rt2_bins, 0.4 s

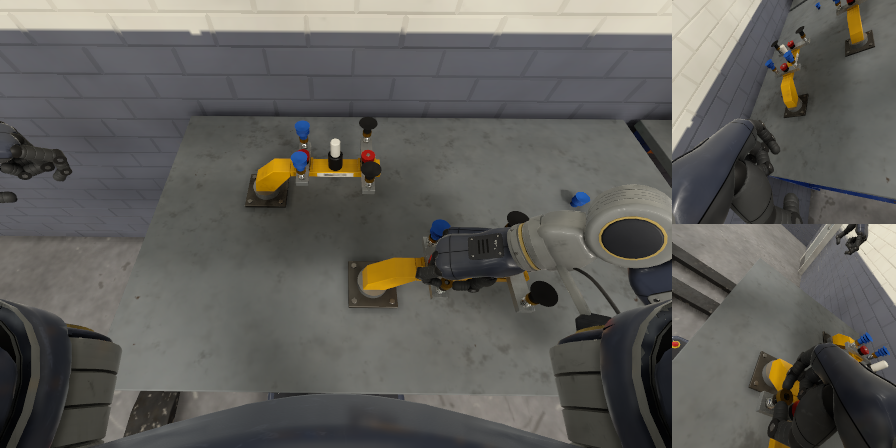R 246 -173 141, 0 1 -100, 18 98 1, 8, tips 18 30 107, 18 60 108, 6 45 63, -10 43 56, -22 42 51. L 364 454 236, 0 0 -100, -57 82 0, 33, tips 15 -14 109, 15 -80 110, 6 -43 74, -10 -40 66, -22 -39 59. Base. Head 0 60. Camera 99 1 594, 50 0 -87, 0 -100 0

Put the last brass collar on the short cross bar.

0 128 129 120 128 128 128 234 128 126 129 127 133 130 128 128 128 128 128 128 128 128 128 128 128 128 128 128 128 166 128 128 128 128 128 128 128 128 128 128 128 128 128 128 128 128 128 128 128 128
